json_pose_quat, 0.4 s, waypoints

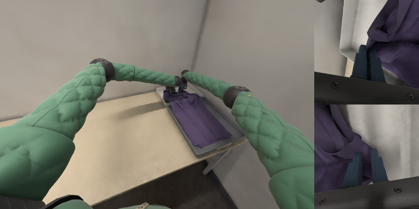R 1106 -103 25, 22 11 -97, 86 44 25, 15. L 1005 26 92, 59 29 -75, -67 -34 -66, 3. Base. Camera 151 11 646, 74 10 -66, 13 -99 0
{"right": {"position": [1.106, -0.103, 0.025], "rotation": [0.068, 0.519, 0.846, 0.104], "gripper": 0.015}, "left": {"position": [1.005, 0.026, 0.092], "rotation": [0.298, -0.796, 0.493, -0.188], "gripper": 0.003}, "base": [0.000, 0.000, 0.000]}

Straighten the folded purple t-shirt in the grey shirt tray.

{"right": {"position": [1.099, -0.107, 0.019], "rotation": [0.066, 0.519, 0.846, 0.104], "gripper": 0.005}, "left": {"gripper": 0.001}}
